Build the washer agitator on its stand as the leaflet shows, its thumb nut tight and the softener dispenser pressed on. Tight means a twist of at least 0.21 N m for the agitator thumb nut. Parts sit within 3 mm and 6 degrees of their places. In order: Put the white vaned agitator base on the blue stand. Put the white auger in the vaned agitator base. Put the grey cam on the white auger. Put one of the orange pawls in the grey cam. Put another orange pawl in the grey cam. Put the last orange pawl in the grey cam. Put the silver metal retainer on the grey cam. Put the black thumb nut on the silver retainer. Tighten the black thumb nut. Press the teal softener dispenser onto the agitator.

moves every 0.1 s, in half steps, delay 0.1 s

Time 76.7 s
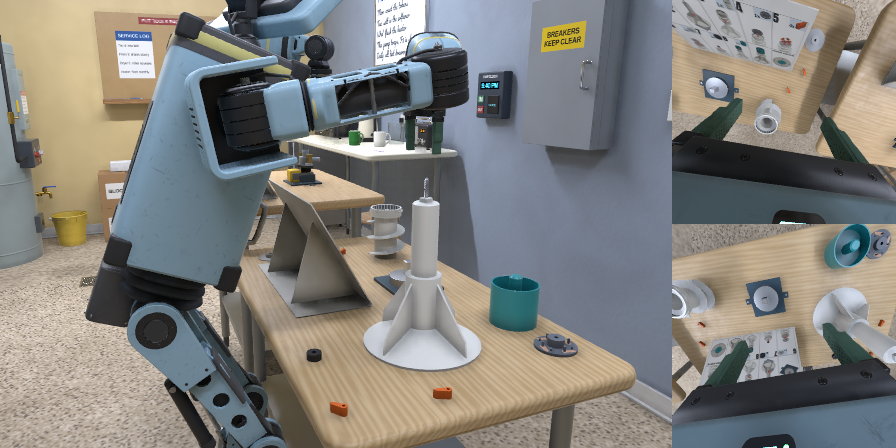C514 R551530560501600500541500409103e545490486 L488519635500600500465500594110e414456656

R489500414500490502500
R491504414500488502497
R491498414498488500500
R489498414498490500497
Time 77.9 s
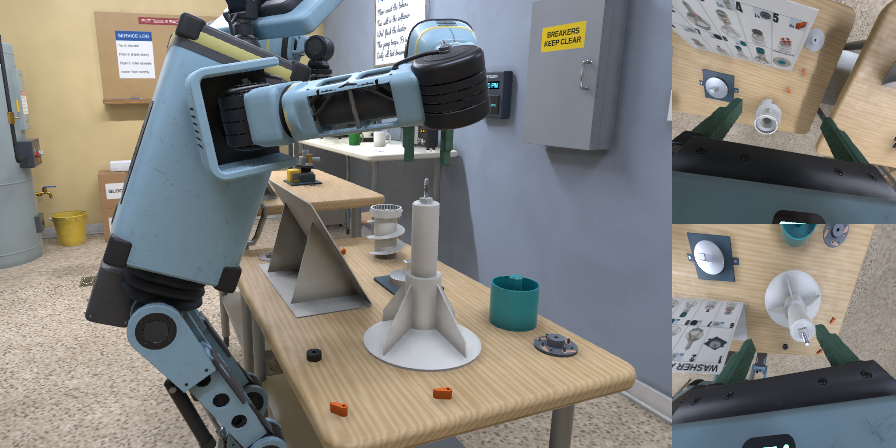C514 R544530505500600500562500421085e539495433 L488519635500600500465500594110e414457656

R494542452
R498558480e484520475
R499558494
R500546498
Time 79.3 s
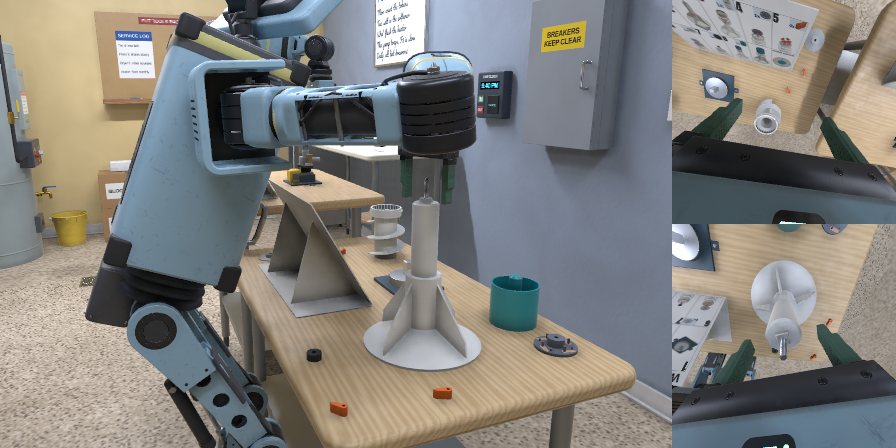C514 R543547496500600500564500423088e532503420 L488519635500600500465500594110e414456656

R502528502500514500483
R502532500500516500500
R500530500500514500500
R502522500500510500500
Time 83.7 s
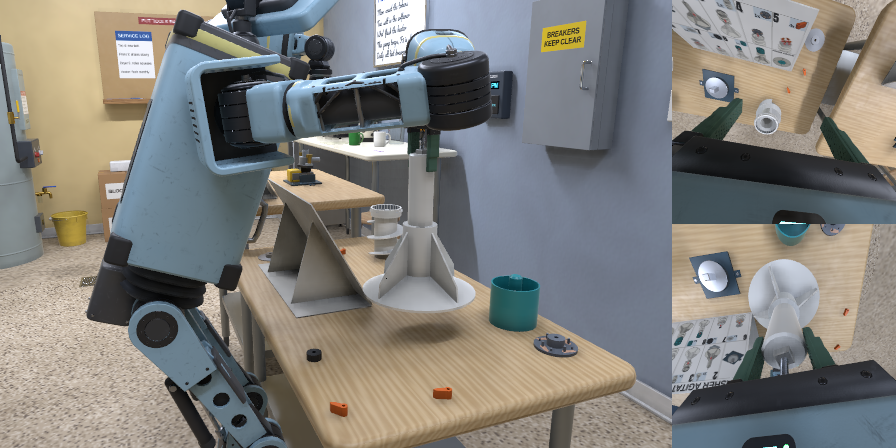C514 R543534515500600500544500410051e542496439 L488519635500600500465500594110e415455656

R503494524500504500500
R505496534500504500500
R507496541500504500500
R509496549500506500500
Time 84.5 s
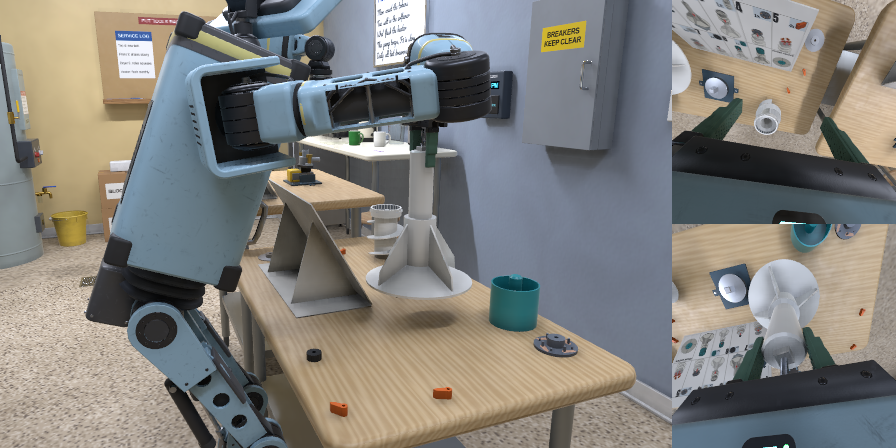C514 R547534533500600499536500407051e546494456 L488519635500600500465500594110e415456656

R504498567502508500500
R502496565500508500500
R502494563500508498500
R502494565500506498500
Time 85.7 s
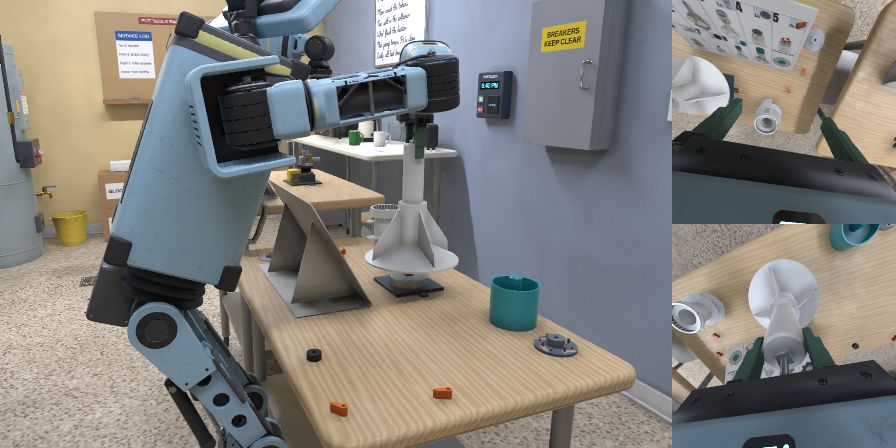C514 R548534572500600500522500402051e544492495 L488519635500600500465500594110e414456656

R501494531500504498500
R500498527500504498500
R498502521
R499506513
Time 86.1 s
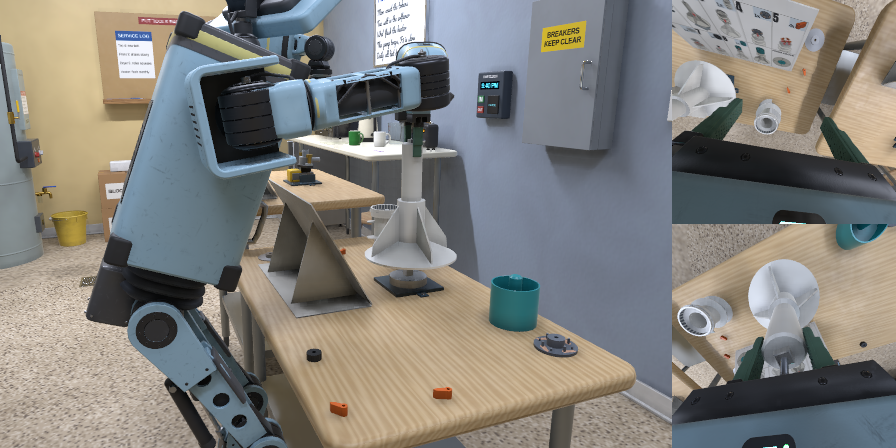C514 R548535579500600499519499402051e540492503 L488519635500600500465500594110e414456656

R499508506
R498506502
R496502501
hold
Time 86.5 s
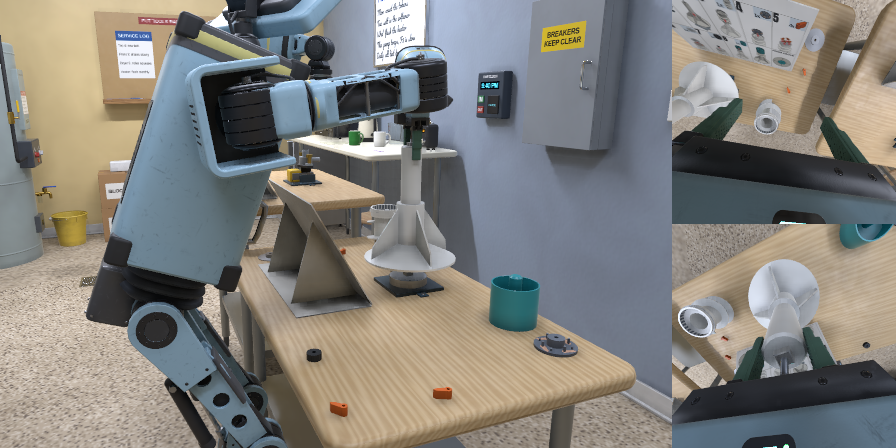C514 R548537580500600500519499402051e540493504 L488519635500600500465500594110e414456656

hold
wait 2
R500498498
R498502498502502500500
R498504498
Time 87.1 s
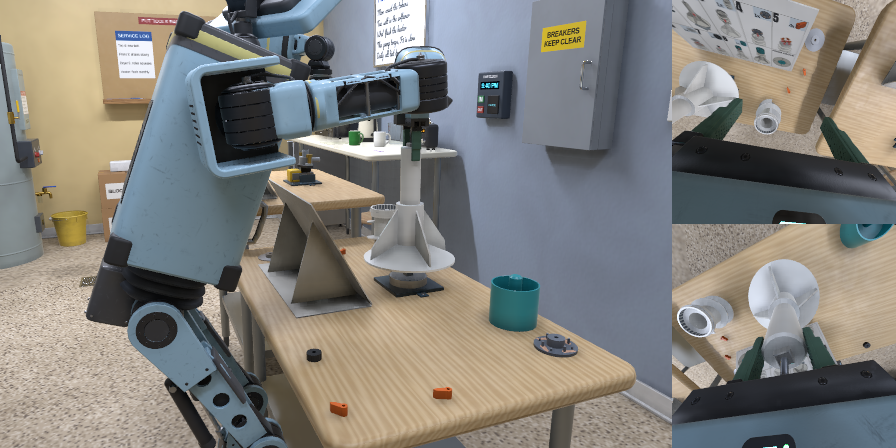C514 R547537580500600500519500402051e540493504 L488519635500600500465500594110e414456656

R500504498
R500504498
R500504500
R500502500
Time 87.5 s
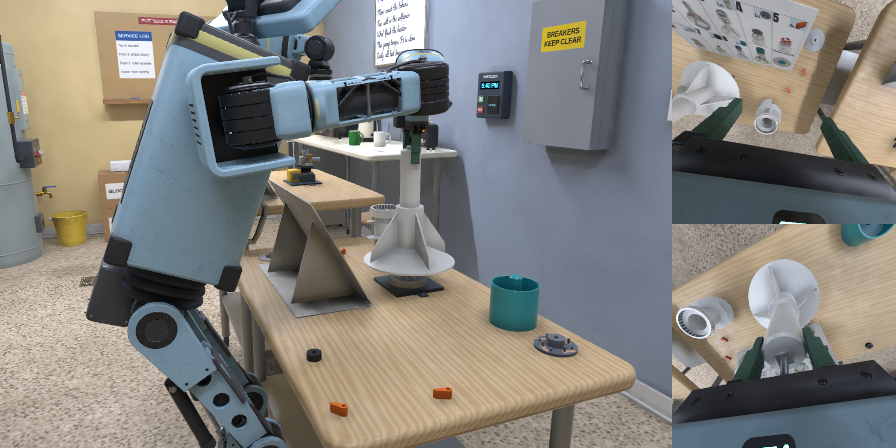C514 R547539580500600500518500402051e541494503 L488519635500600500465500594110e414456656

R500504500
R500504500
hold
R500498500
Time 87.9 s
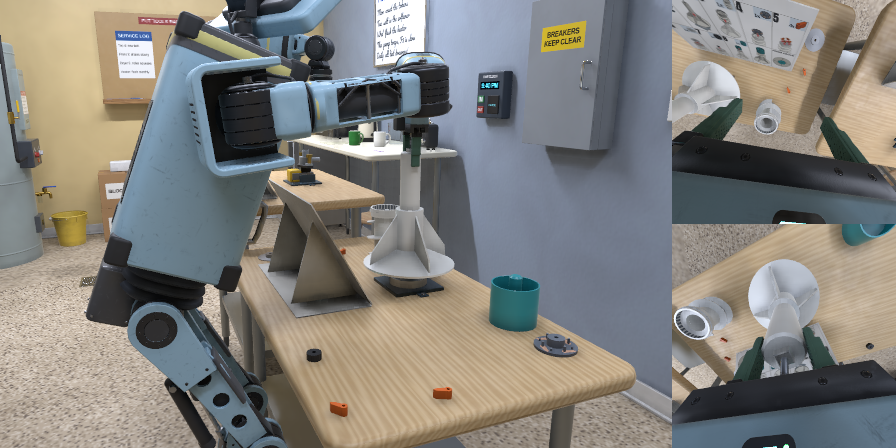C514 R547540580500600500518500402051e541495503 L488519635500600500465500594110e414456656

R498498500
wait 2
R500496500
R500498500
R500502500
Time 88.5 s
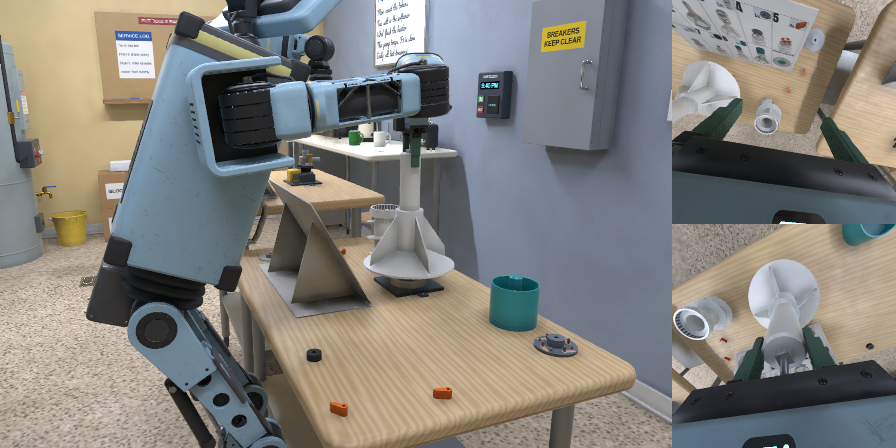C514 R547541580500600500518500402051e541495503 L488519635500600500465500594110e414456656

R500506500
R500508500
R500508500e502500498
R498508500
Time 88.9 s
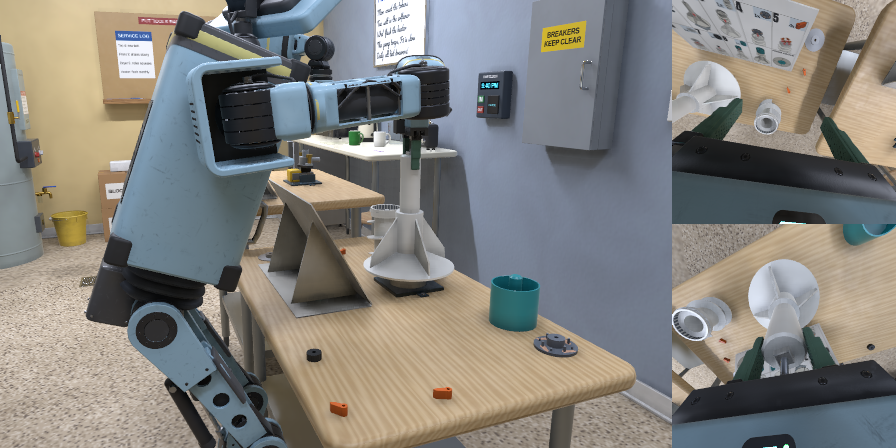C514 R547543580500600500518500402051e541496503 L488519635500600500465500594110e414456656

R498506500
R500502500
hold
R500498500
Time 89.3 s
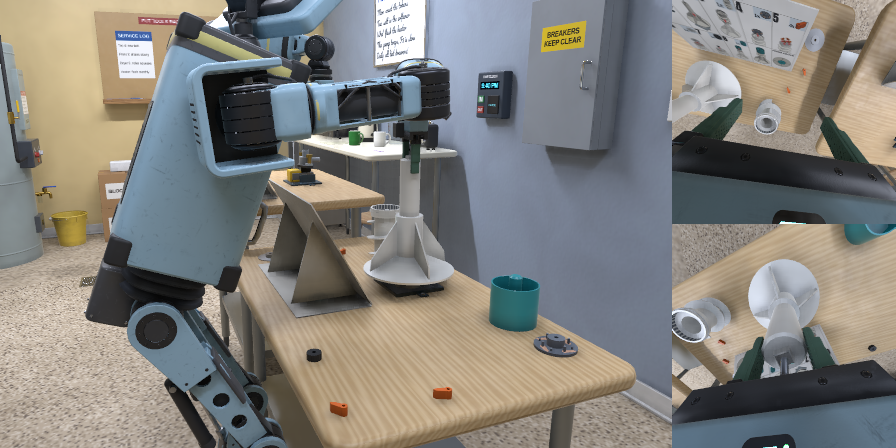C514 R547545580500600500518500402051e541497503 L488519635500600500465500594110e414456656

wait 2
R500496500
hold
R500498500
R500500500
R500504500
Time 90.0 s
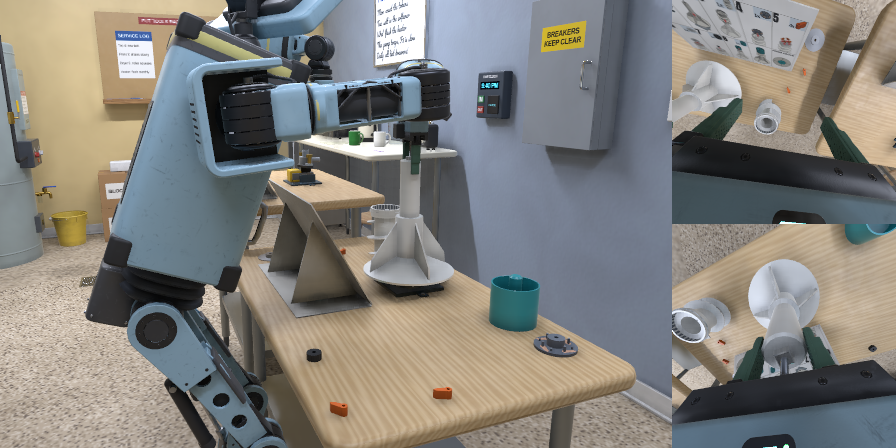C514 R547545580500600500518500402051e541497503 L488519635500600500465500594110e414456656

R500506500
R500506500
R500504500
R500504500
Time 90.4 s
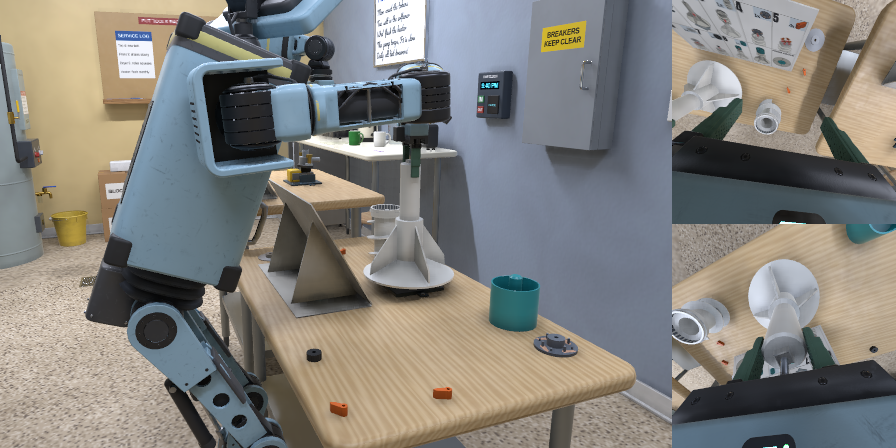C514 R547547580500600500518500402051e542498503 L488519635500600500465500594110e414456656

R500504500
R498502500
R498502500
hold
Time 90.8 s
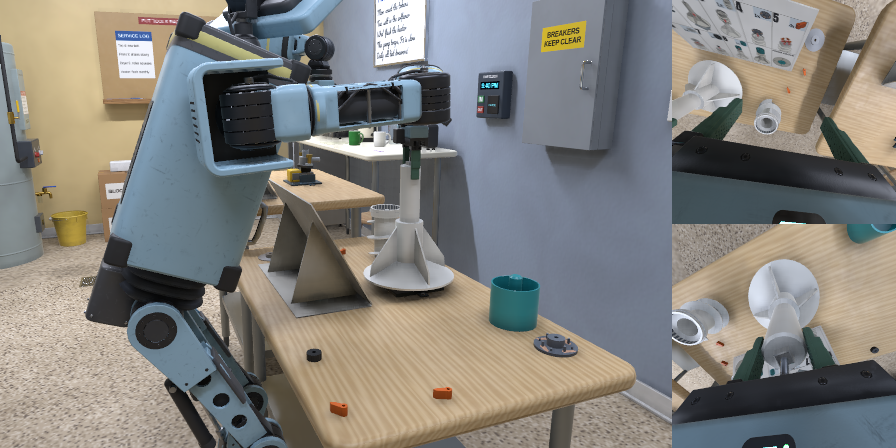C514 R547548580500600500518500402051e542499503 L488519635500600500465500594110e414456656

R500504500
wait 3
R498506500500500500523
R498504500
hold
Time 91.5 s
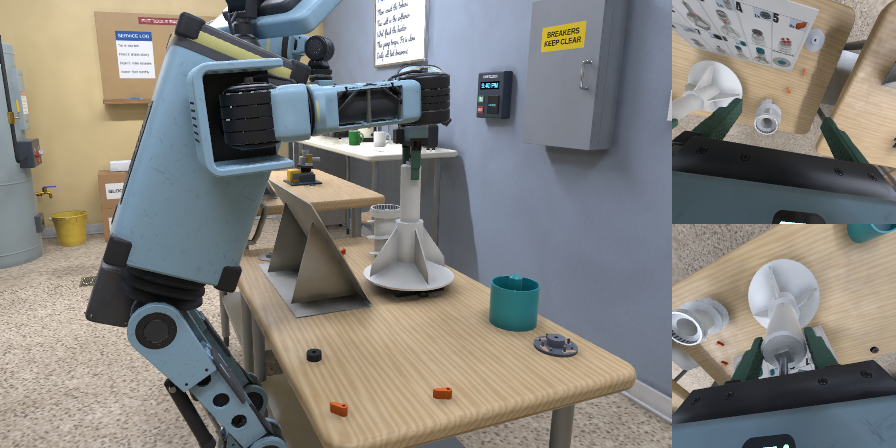C514 R547549580500600500518500402070e541499503 L488519635500600500465500594110e415456656

hold
R500498500
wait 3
R500492500
R500482500
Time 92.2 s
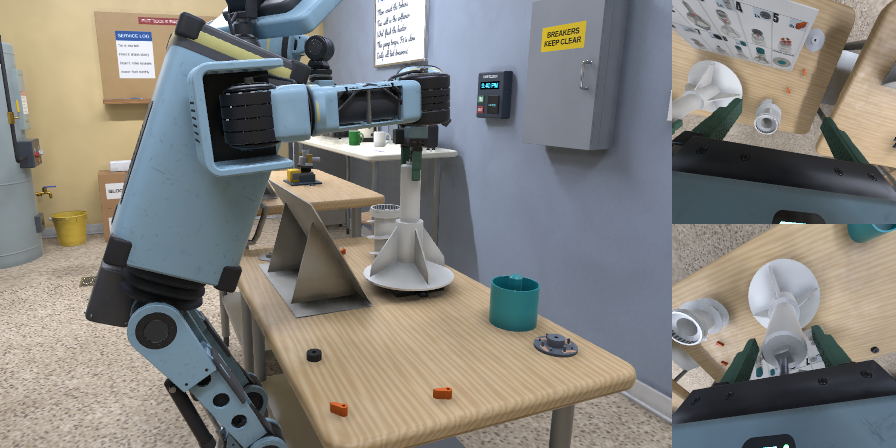C514 R547549580500600500518500402074e542499503 L488519635500600500465500594110e414456656

R500468500
R500456500
R500440498
R502426498
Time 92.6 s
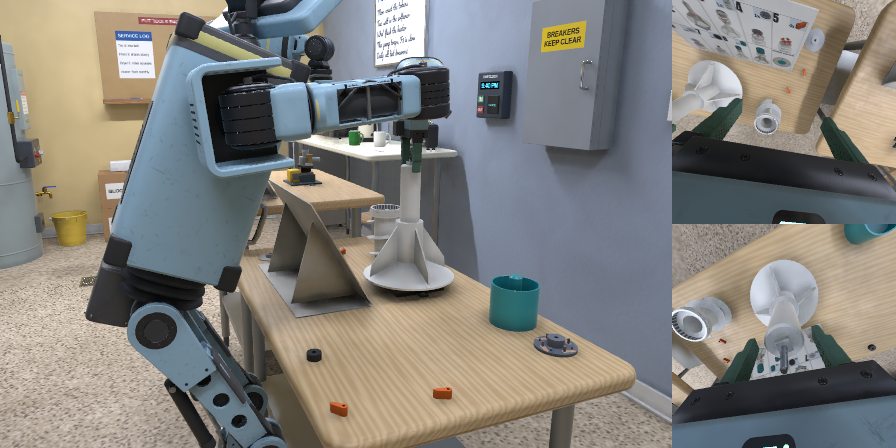C514 R547542580500600500518500402074e541496503 L488519635500600500465500594110e414456656

R505418493
R511424483500502500497
R530448461500510500507
R548482438500516500497
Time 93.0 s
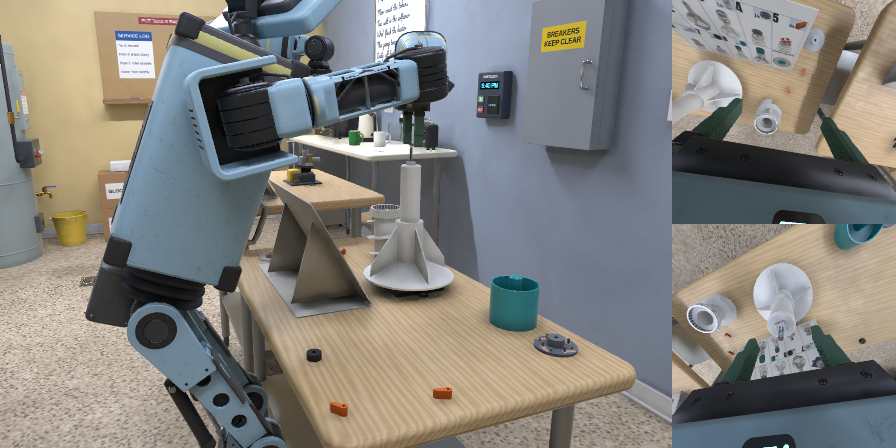C514 R548526578500600500518500402071e540487503 L488519635500600500465500594110e414456656

R555502426500518500500
R553508427498518500500
R552512429498520500500
R552514429500520500495
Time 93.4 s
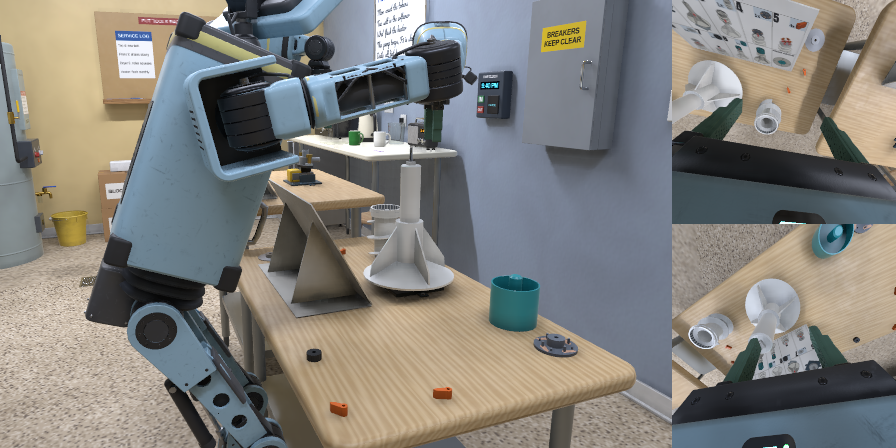C514 R559524563500600500505500400068e544487490 L488519635500600500465500594110e414456656

R552518429500518500500e510508436
R552524429500516500500
R552530429500516500500
R548536430500518500496
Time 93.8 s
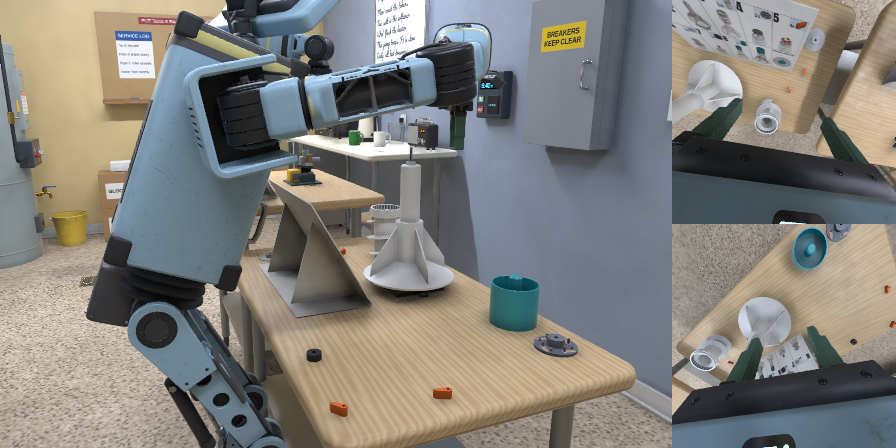C514 R570528548500600500491500400063e547489476 L488519635500600500465500594110e414456656

R546536432500518500500
R543538433498516500500
R543542435500516500500
R543544437500516500496
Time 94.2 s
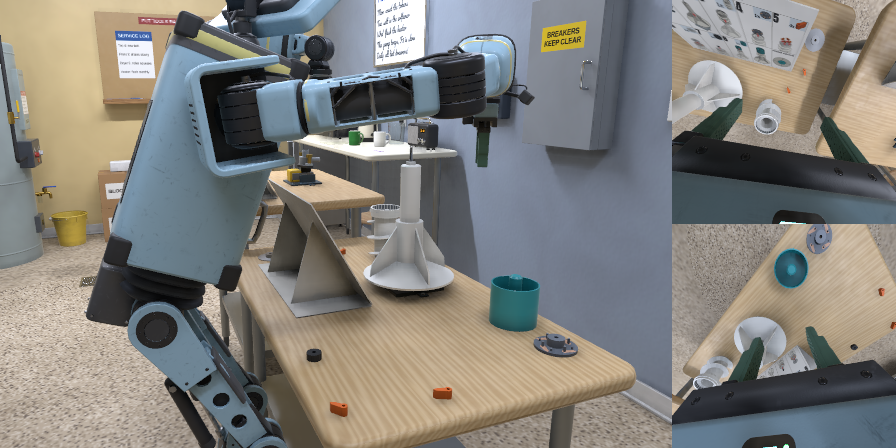C514 R580536533500600500478500402059e547494465 L488519635500600500465500594110e414456656

R543548435500516500500
R541550436500514500500
R540554438500514500500
R538556442500514500497
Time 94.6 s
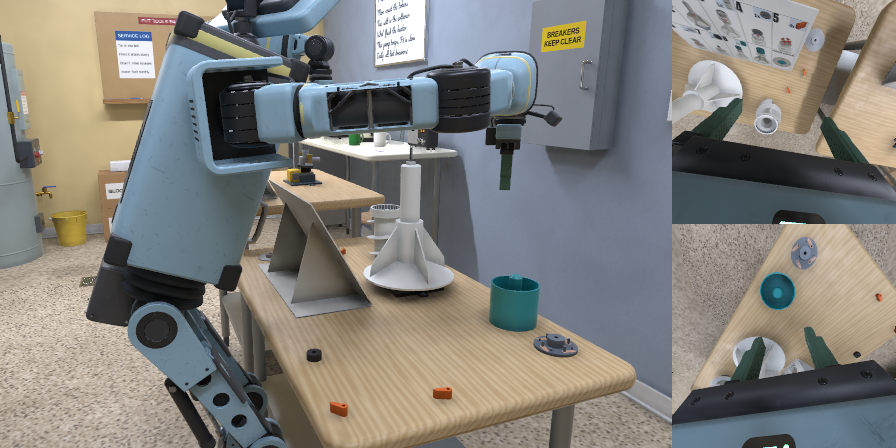C514 R590546519500600500467500406055e547500455 L488519635500600500465500594110e414456656

R540558442500514498507
R538556442500514498500
R537558443500516500500
R535562447500514500496
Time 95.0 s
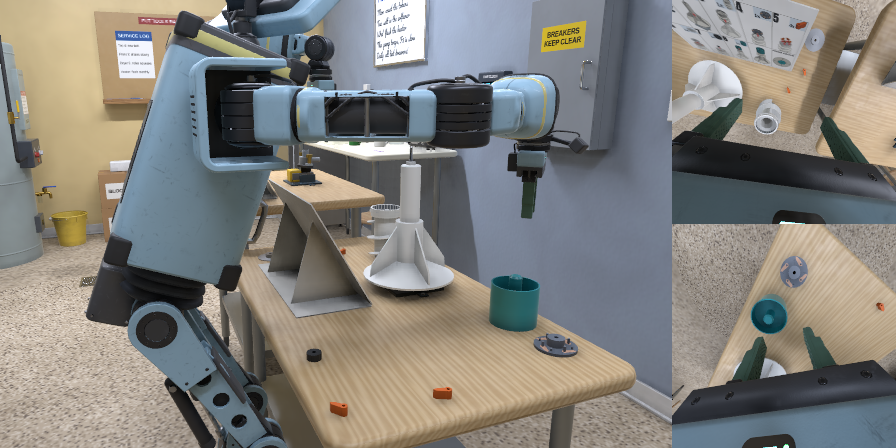C514 R598559506500600500457500410052e546506450 L488519635500600500465500594110e414456656

R534568451500514500500
R531572454500514500500e499524496
R526578459500512498500
R521580467500508498500
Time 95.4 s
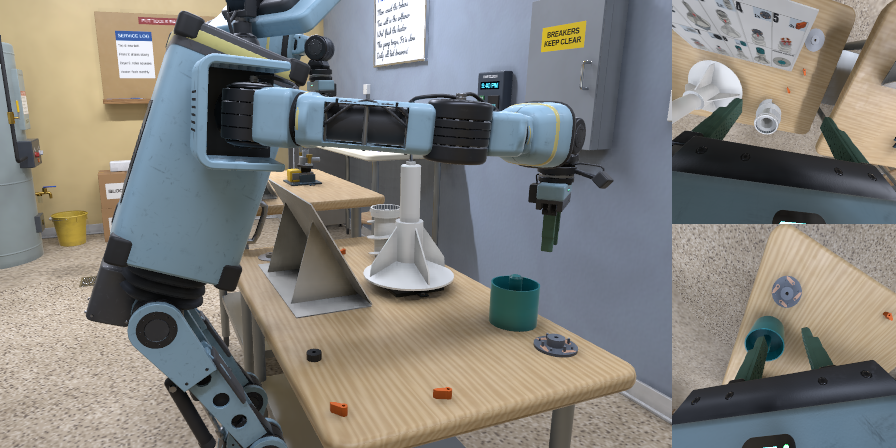C514 R605573495499600500448500415048e545512448 L488519635500600500465500594110e414456656

R517582476
R511584485500502500500
R507584492
R503578495
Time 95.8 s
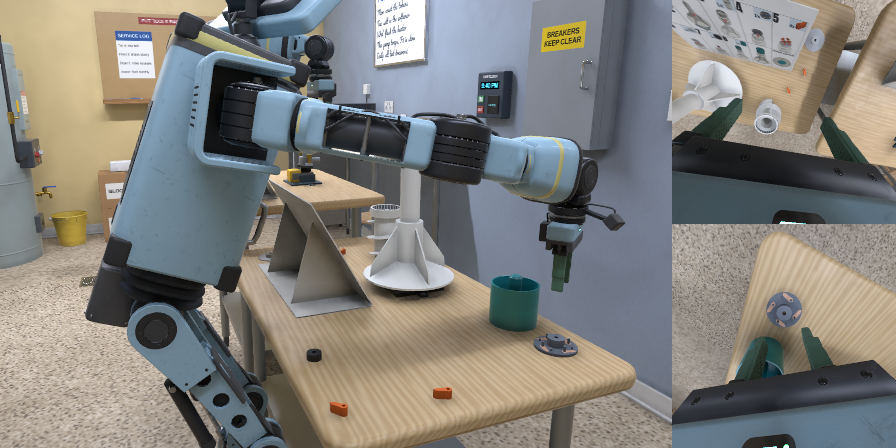C514 R609591490499600500444500417048e545520451 L488519635500600500465500594110e414456656

R502566498
R502552498
R500538500
R500522500
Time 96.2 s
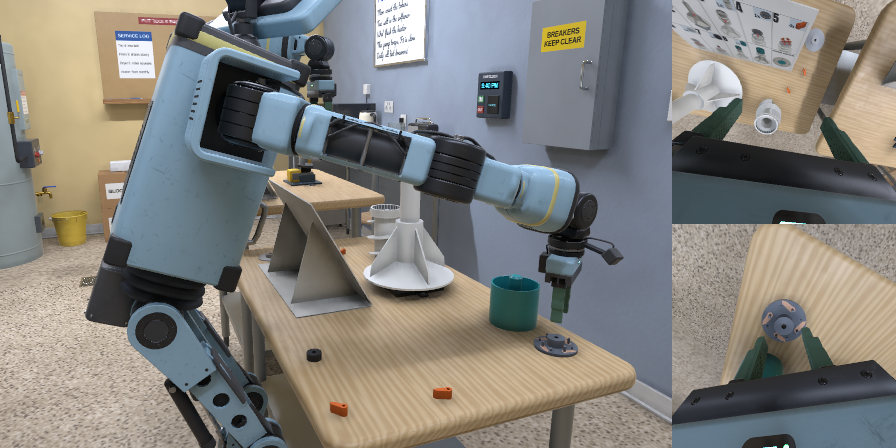C514 R609606489499600500444500417048e544527456 L488519635500600500465500594110e414456656

R498510502
hold
hold
hold
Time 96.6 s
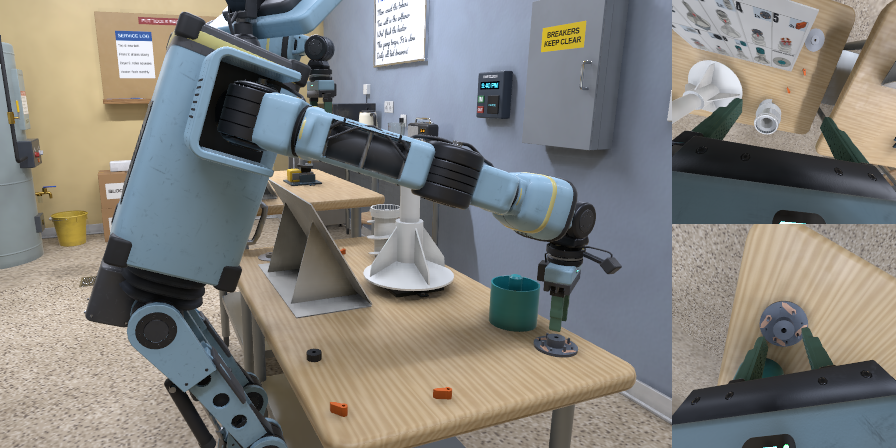C514 R609609489500600500444500417048e544529457 L488519635500600500465500594110e414456656

hold
L499500504500498500500
L498498511500494498500
L498496519499492496500
L496496528497488495500
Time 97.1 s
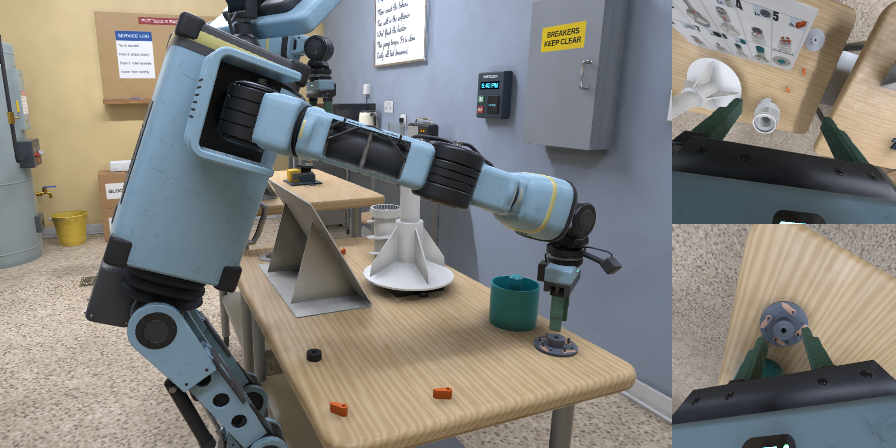C514 R609609489500600500444500417048e544529457 L488519637501600500463501593110e414457656

L493496534497484495500e473516508
L490496539496480493500
L489496543496478493500
L488500550494476491500e466532512
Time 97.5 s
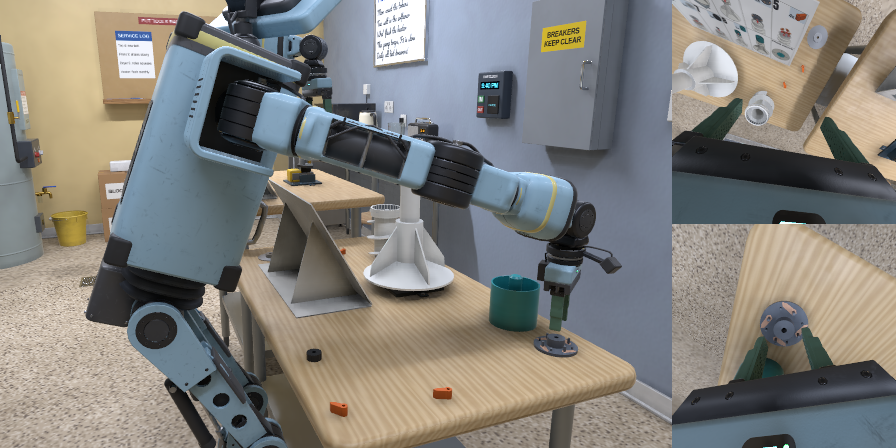C514 R609609489500600500444500417048e544529457 L487518644506600497451505587110e408461658

L487504552492474492500
L485510554490472492500
L485516554488472492500
L485520552488472492500
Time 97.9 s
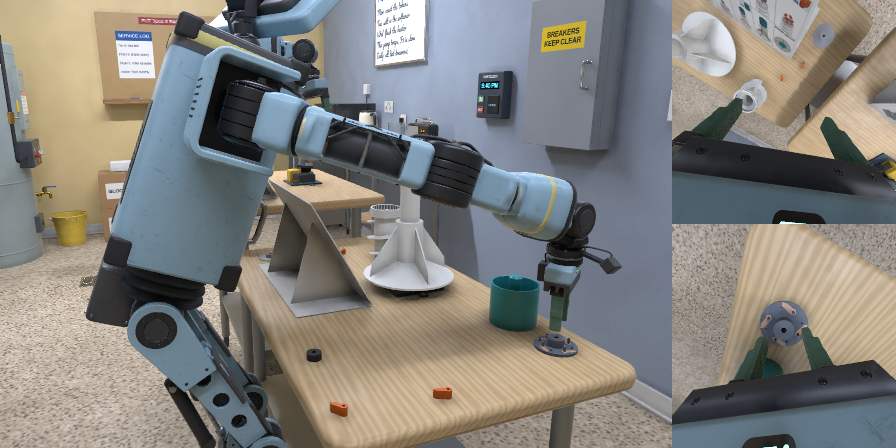C514 R609609489500600500444500417048e544529457 L484519656514599492436515575110e400470661

L488528550486472493500
L493536544484472493500
L498542537483474496500e491568514
L505548532483478498500e502576516
